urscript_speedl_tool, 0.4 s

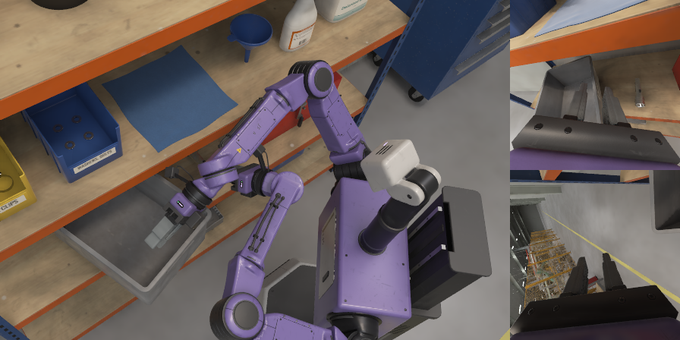R -90 1043 424, -61 51 -61, 32 86 40, 28. L 50 1120 664, -76 46 46, 65 46 61, 29. Camera 1475, 11 85 51, 99 -13 0

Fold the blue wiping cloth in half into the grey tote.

speedl(in_tool([0.005, -0.066, -0.039, 0.00, 0.00, 0.00]), a=5) # right
rq_move(179) # right
speedl(in_tool([0.059, -0.035, -0.035, 0.00, 0.00, 0.00]), a=5) # left
rq_move(177) # left
